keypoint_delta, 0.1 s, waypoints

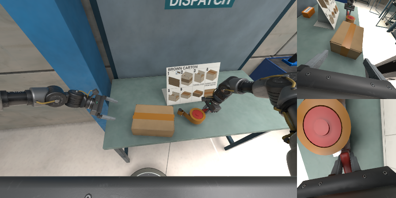R 418 702 435, -17 99 -3, -20 0 98, 22. L -203 551 355, 82 57 5, 6 0 -100, 110. Base. Head 0 52. Camera 1589, 0 78 62, 100 0 0

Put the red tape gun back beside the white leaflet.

R499515508496500519502500476 L500499500499501499501501499 B500500500 E502499
